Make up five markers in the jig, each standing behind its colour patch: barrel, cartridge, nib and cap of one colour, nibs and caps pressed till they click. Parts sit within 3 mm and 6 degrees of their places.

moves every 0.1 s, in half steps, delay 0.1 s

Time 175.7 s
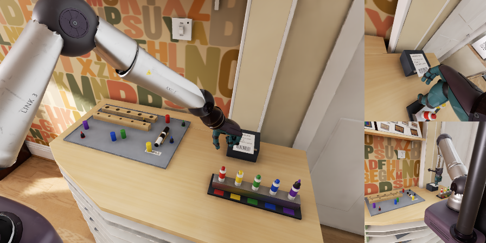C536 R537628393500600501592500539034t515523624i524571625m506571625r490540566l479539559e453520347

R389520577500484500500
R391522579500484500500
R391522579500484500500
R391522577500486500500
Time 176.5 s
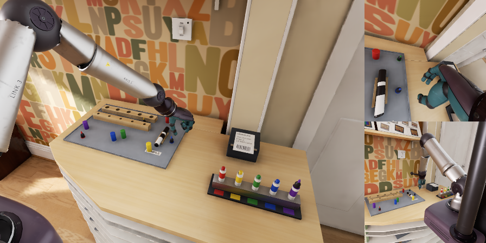C536 R497636423500600500583500556034t515523624i524571625m506571625r490540566l479539559e426525363

R462528525
R482524512
R493516505500498500500
R498508500
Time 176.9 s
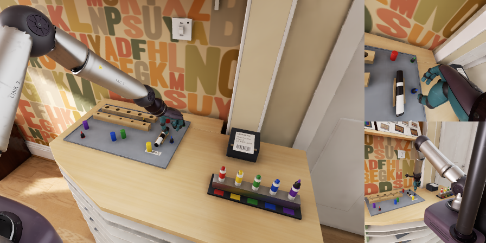C536 R490641428500600500581500558034t515523624i524571625m506571625r490540566l479539559e422528366

R500502498
hold
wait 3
R502500496
hold
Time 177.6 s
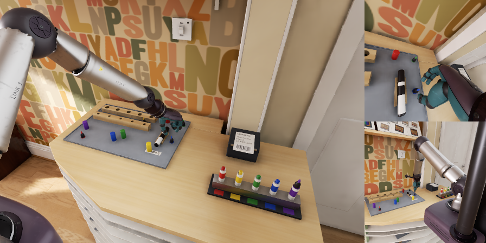C536 R490642428500600500581500559034t515523624i524571625m506571625r490540566l479539559e423529366

hold
hold
R502508498
R502520498
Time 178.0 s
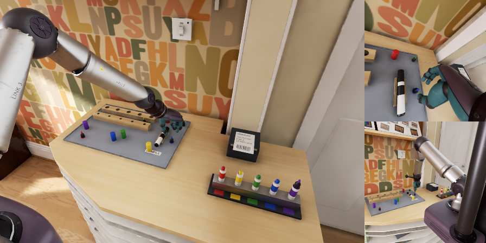C536 R490642428500600500581500559034t515523624i524571625m506571625r490540566l479539559e423529366

R502538498
R500548498
R500548498
R500540498
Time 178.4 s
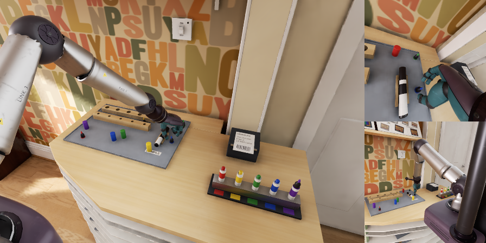C536 R491650428500600500581500559034t515523624i524571625m506571625r490540566l479539559e424534369

R501526496
R500514498
R500506498
hold
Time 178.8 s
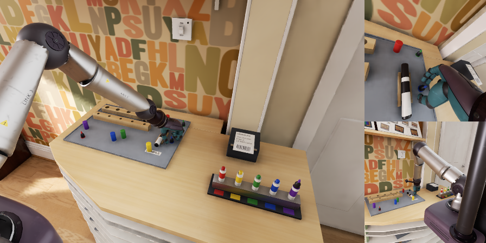C536 R491654428500600500581500559034t515523624i524571625m506571625r490540566l479539559e425537370

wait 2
Rt500504500i500495500m501496500
hold
Rt500504500i500495500m500496500
Rt500503500i500495500m500496500
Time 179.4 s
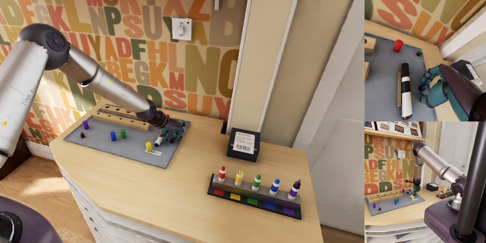C536 R491654428500600500581500559028t515525624i524568625m507568625r490540566l479539559e425537370

Rt500503500i500495500m500496500
Rt500503500i500495500m500496500
Rt500503500i500495500m500496500
Rt500504500i500495500m500496500
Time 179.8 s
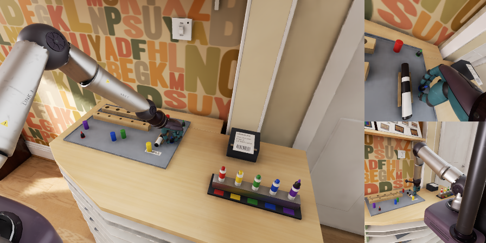C536 R491654428500600500581500559019t515529624i524562625m506564625r490540566l479539559e425537370

Ri500495500m500496500
Rt500498500i499495500m500496500
R500498498i499499500m500496500
R500490498m500496500
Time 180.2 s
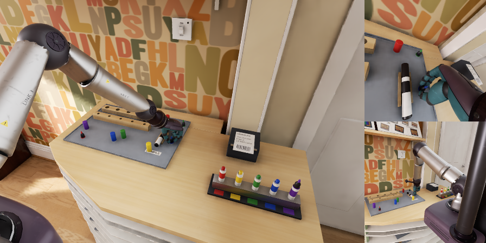C536 R491654428500600500581500559012t515530624i524556626m506558625r490540566l479539559e425537370

R502480496m500496500
R509464491m500496500
R520452482500502500500m500495500
R541448465500506500500t500505499i500498499m500499499
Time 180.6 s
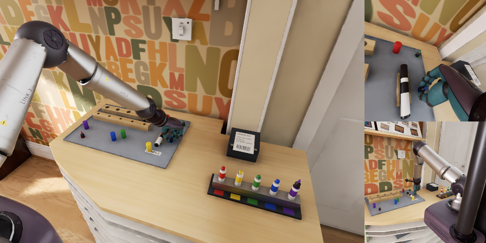C536 R491651427500600500581500559012t515528624i523557626m506554625r490540566l479539559e425535369

R563454448500508500500t500508499i500496499r500500497l500501498
R581462434500510500500i500497499l501500497
R592466425500510500500m499497499r500500497l501500497
R595468421500510500500t500506498i499496499m499495498r500500497l501500498
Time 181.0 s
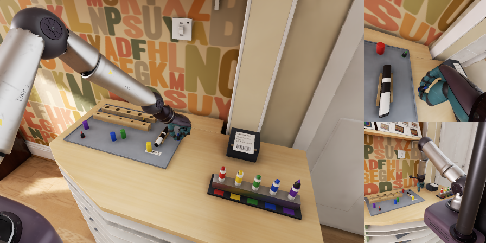C536 R503642418500600500584500555009t515531624i524555625m507555625r490540564l479539557e434526362

R597470420500510500500t500508498r500500497l500500498
R597472420500510500500r500500497l500500498
R597472420500512500500t501508498i499496498r500500497l500501498
R597470420500512500500l500501498
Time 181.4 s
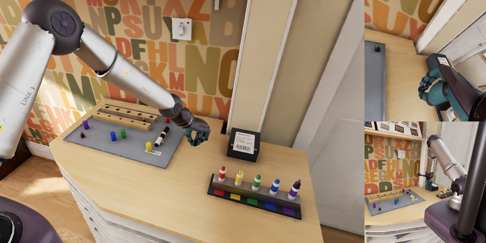C536 R520637404500600500587500549008t515531624i524555625m506554625r491540560l479539554e447522352

R597470422502512500500
R597468422502512500500r500501498l500501498
R597470420500512500500
R595472419500510500500
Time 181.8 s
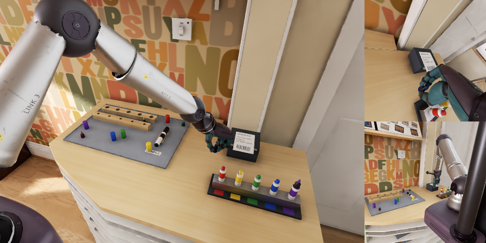C536 R537632389500600501591500542008t515531624i524555625m506554625r491540558l479541552e458520342

R597470420500510500500i499495499r499501499l500501499
R597470420500510500500
R595470421500512500500
R595472421500512498500r500502499
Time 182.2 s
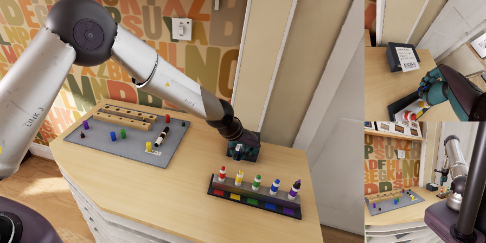C536 R555627375500600500593500536008t515531624i524555625m506554625r490541556l478542551e468521332

R593472423500512498500
R586480428500510498500
R572492439500508500500
R550508456500506500500
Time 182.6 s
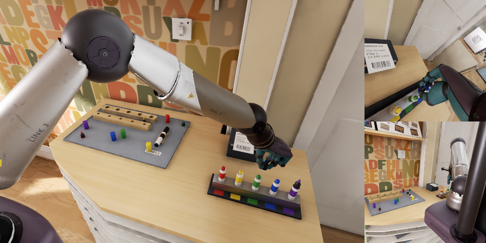C536 R569623363500600500595500530008t515531624i524555626m506554625r490543556l478542551e473524327

R530518472
R514520486
R505514493
R500508498
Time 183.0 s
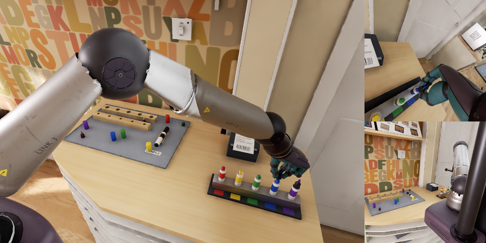C536 R577626357500600500596500528008t515531624i524555626m506554625r490543556l478542551e478528323

hold
hold
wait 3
R496496499
R494496499
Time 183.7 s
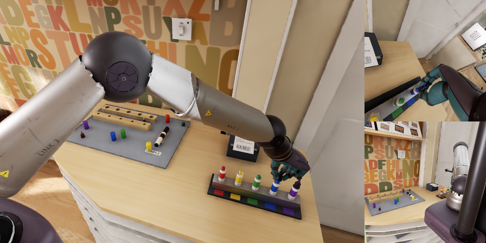C536 R577627357500600500596500528008t515531624i524555626m506554625r490543556l478542551e479529324

hold
hold
hold
hold
R500500500502500502500
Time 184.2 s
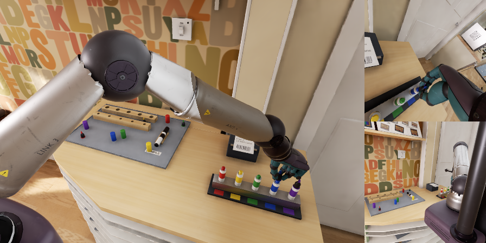C536 R576627357500600500596500528008t515531624i524555626m506554625r490543556l478542551e479529324

R502502500503500504500t500508498i499494498m500497499
R500508500
R498510498
R498510498
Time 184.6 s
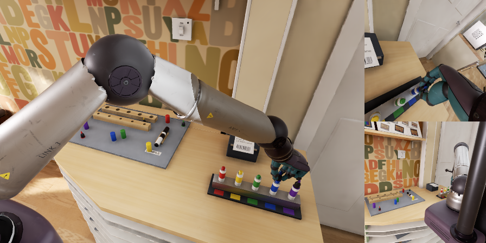C536 R577628357498600501596502528008t515531624i524554625m506554625r490543556l478542551e480530323

R498510498
R498510500
R498512500
R498516498t502509497i498494497m500496498
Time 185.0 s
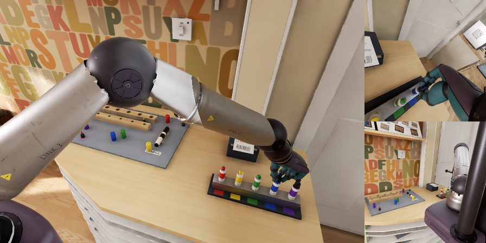C536 R577630357498600502596501528008t514531624i524554625m506554625r490543556l478542551e480531323

R498498498t502511497
R496496498t503513497
Rm500498499
Rt502512497m500497499
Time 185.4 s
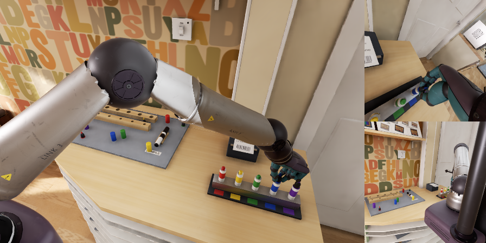C536 R577630357498600501596502528007t515531624i523554625m506553625r490543556l478542551e481531323

hold
hold
R496490499t501508498i499495498m500497499
R496482499
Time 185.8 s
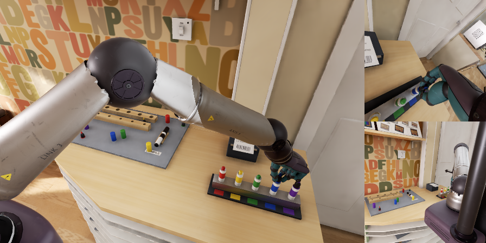C536 R577629357498600501596502528008t515531624i524554625m506554625r490543556l478542551e480531323

R498480500
R498484498
hold
hold
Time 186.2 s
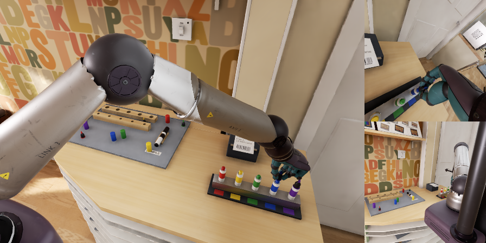C536 R577627357498600501596502528008t515531624i524554625m507554625r490543556l478542551e480530322

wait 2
R498500500496500501500
R498500502492500501500
R499500504488500502500
R499500504488500500500
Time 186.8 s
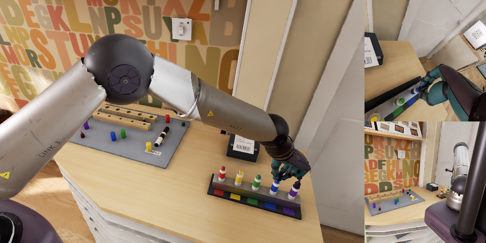C536 R577627357497600499596503528008t515531624i524554625m507554625r490543556l478542551e480530324

R498504502
R498508500
R496512498
R498512498
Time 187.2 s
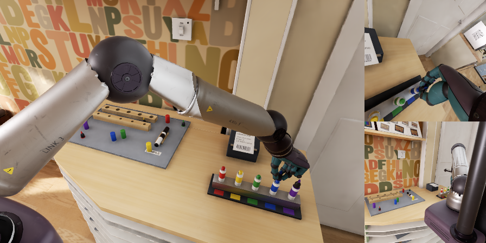C536 R577628357497600494596505528008t515531624i524554625m507554625r490543556l478542551e479532327

R498512498
R498510500
R498510500
R498510500
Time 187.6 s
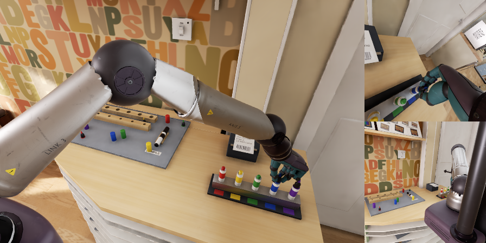C536 R577631357497600494596505528008t515531624i524554625m507554625r490543556l478542551e480533327

R496512499
R496512498
R496514498t502509497
R498498500t503511497i498494498m500496498
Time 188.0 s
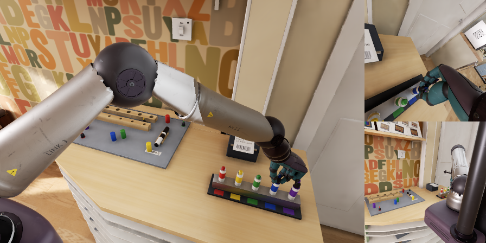C536 R577632357497600494596504528008t515531624i524554625m506554625r490543556l478542551e480534328

R496496499t503512497
hold
Rt501512497
hold
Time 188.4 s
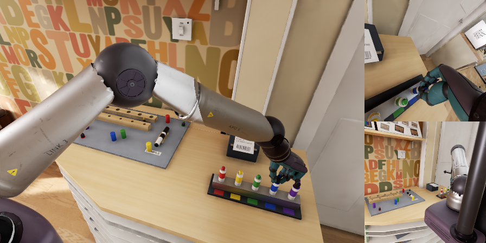C536 R577632357497600494596505528008t517531624i523555625m507553625r490543556l478542551e480534328

R498498498
Rt500509498i499494498m499497499
R498496498t500503499i500498499m500499499
R496490498t500499500i500501500m500501500
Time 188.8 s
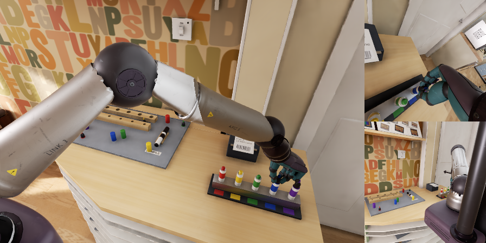C536 R577632357497600494596505528008t516531624i523555625m506554625r490543556l478542551e480534328

R496476498t501497500i500503500m501503500
R496456499t501496500i500505500m500505500
R489438511500498500500t500488500i501515500m500517500r500499502l500499501
R476428527500494500500t499491500i500514500r500498506l501498505
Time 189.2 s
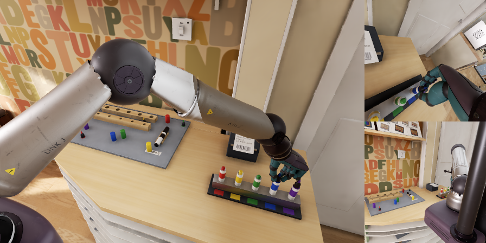C536 R577627357497600494596505528016t517527625i523559625m507558625r490543556l478542551e478531327

R454448557500488500500t499497500r500499505l500498504
R435476584502482500500i500503500m500503500r500499503l501498506
R420502603502478500500t499502500r500498503
R416514606502476500500r500498503l501500504
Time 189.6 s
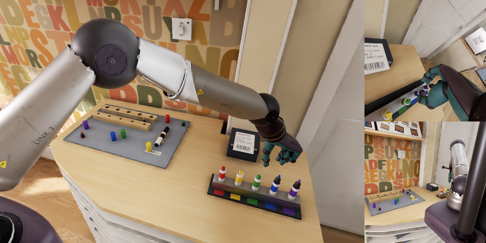C536 R571620366497600494594505534035t516521625i523571625m507572625r490541561l478539556e474526329

R416518606502476500500r500499503l500500502
R416520604502476500500
R416520606504476501500r500501501
R416522606504476501500r500501501
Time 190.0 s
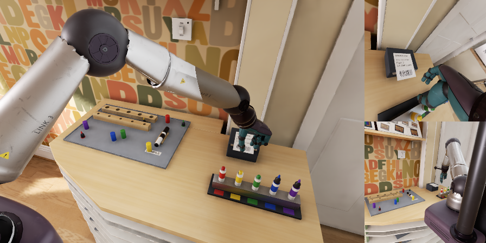C536 R555623388498600495587504549034t515522625i524571625m507572625r490539565l479539559e467524337

R416520604504476501500r500501501
R416520606502476498500
R418520606502476498500
R418520606502476500500
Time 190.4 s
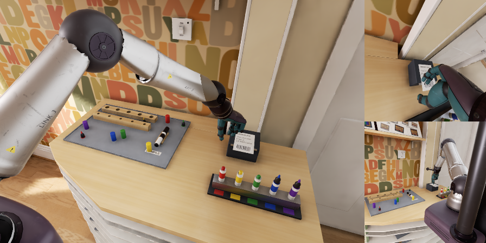C536 R542627405499600496580503560034t515522625i524571625m507572625r490540566l479539559e464526343

R418520604504476501500
R416520604504476501500
R416520604504476501500
R416520606502476500500
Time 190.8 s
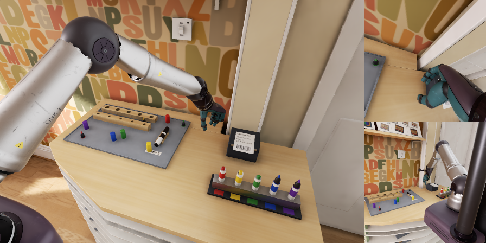C536 R526631427499600498569502573034t515522625i524571625m507572625r490540566l479539559e459532352

R416520606502476500500
R418520604504476499500
R428522594504478499500
R437522579504482501500
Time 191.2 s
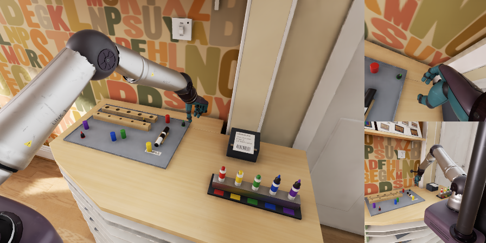C536 R513635445499600499559501581034t515522625i524571625m507572625r490540566l479539559e456538358

R454524557502488500500
R469526536502492500500
R484524518
R493518507
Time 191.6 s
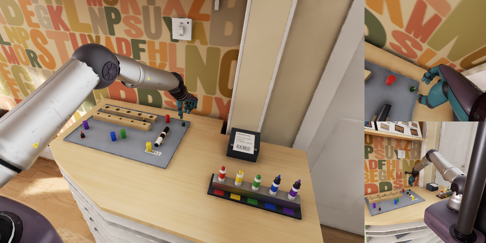C536 R504640457500600500550500586034t515522625i524571625m507572625r490540566l479539559e453547364

hold
hold
hold
hold
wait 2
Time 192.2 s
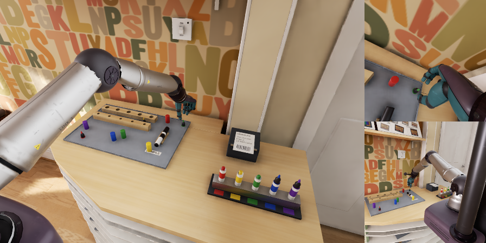C536 R503642458500600500550500586034t515522625i524571625m507572625r490540566l479539559e453548364

R502498498
hold
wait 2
R501508496
R500520498
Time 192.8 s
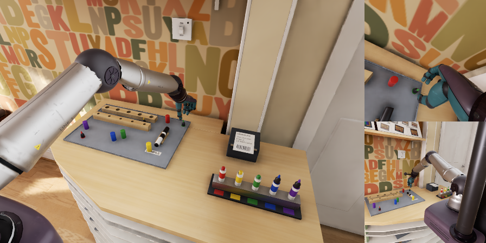C536 R504642458500600500550500586034t515522625i524571625m507572625r490540566l479539559e454548364

R500538498
R498548498
R498548498
R498540498
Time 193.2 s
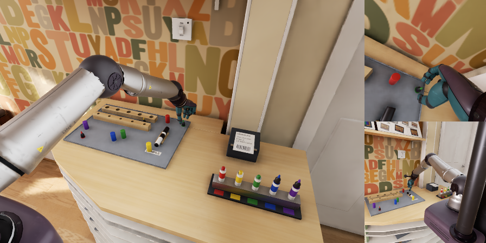C536 R503650458499600500550500586034t515522625i524571625m507572625r490540566l479539559e454553366

R500526498
R500516498
hold
hold
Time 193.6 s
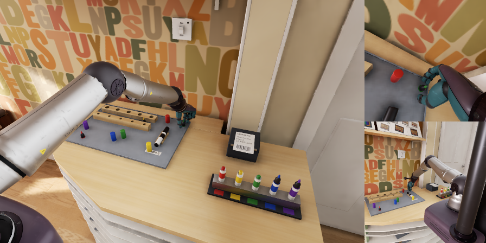C536 R504654458500600500550500586034t515522625i524571625m507572625r490540566l479539559e455556366

hold
Rt500506500i500496500m499495500
hold
Rt500506500i500496500m500495500
Rt500505500i500496500m500495500
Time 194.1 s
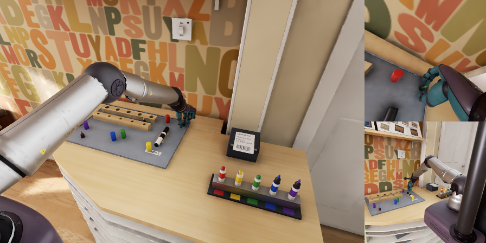C536 R504654458500600500550500586026t515527625i524568625m506567625r490540566l479539559e455556366

Rt500505500i500496500m500496500
Rt500504500i500496500m500495500
Rt500505500i500496500m500495500
Rt500505500i500496500m500495500
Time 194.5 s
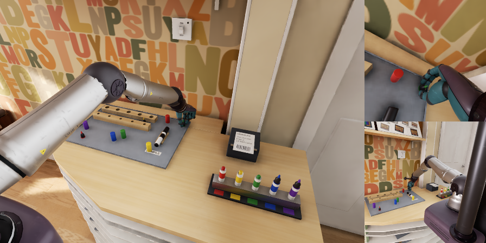C536 R504654458500600500550500586014t515533625i524563625m506561625r490540566l479539559e455556366

Rt500505500i500495500m500495500
Rt500501500i500495500m500499500
R498496498t500504499i499499500m500499500
R498490498t500509497i499498499m500497498r500500499l500500499
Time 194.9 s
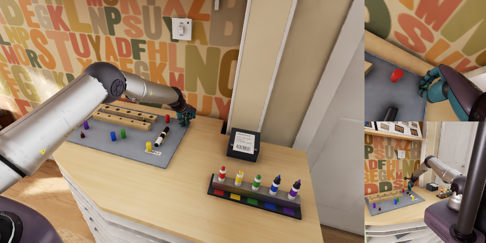C536 R504654458500600500550500586010t515534625i524559626m506559626r490540566l479539559e455556366

R501478496t501514495i499497498m500495497r500500497l501500497
R503460492t501510497
R510444483500504500500r500500497l501501497
R523436461500510500500i499495498r500500497l501501497
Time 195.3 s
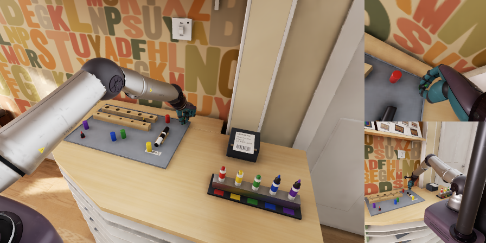C536 R504648457500600500551500586008t515537624i524560625m507559625r490540563l479539556e455551365

R538436436500516500500
R553446414500520500500r500500497l500500498
R563456399500524500500
R568464392500526500500r500501497l500500498
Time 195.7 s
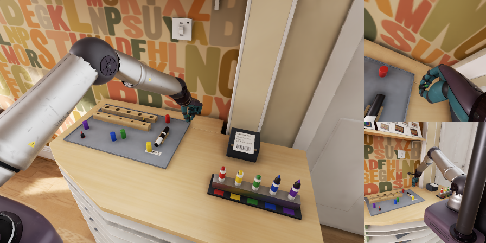C536 R511639446500600501559500581008t515536624i524560625m507558625r491540559l479540554e455541361

R569470388500528500500
R569472388500528500500
R569472388500528500500r499501499l500501499
R569472388498526500500
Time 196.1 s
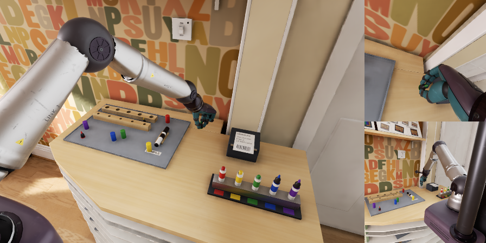C536 R525633424500600501573499568008t515536624i524560625m507558625r490541557l479540552e457528351

R571472388498528500500
R569472388500528500500r500501499l500501499
R569472388500528502500
R569472388500528502500
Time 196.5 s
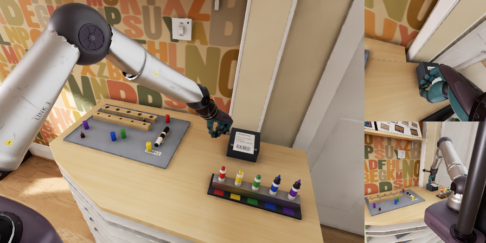C536 R537628403500600501584500554008t515536624i524560625m507558625r490542556l478542551e459523344

R569472388500526500500
R569472388500526500500
R569470388498528500500
R569474388498528500500
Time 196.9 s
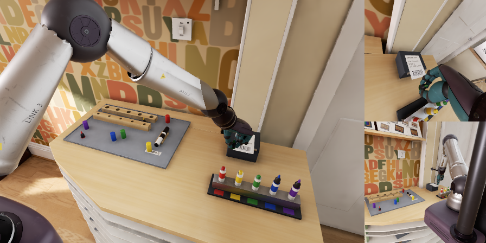C536 R549624383500600501592500540008t515536624i524560625m507558625r490542556l478542551e462519336

R566478392500528500500
R561490401500524500500
R551504416500520500500
R534520442498514500500
